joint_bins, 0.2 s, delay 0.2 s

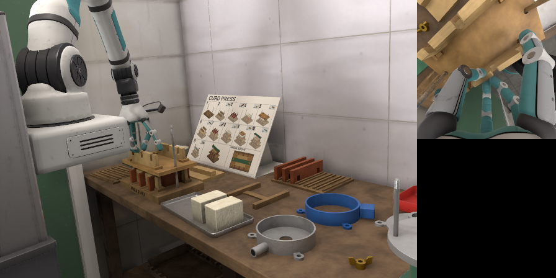R joints -39 24 124 -8 34 -129, 394 250 150, 2 -8 -100, -100 8 -2, 14, tips 0 -15 146, 89 -29 145, 8 12 146, -8 12 145, -100 -33 140. Torso joints 754. Base. Camera -241 -822 423, 65 73 -21, 73 -67 -9

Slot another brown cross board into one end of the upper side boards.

130 111 127 130 145 123 29 128 128 128 136 125 122 128 128 129 128 128 129 124 126 125 128 128 128 128
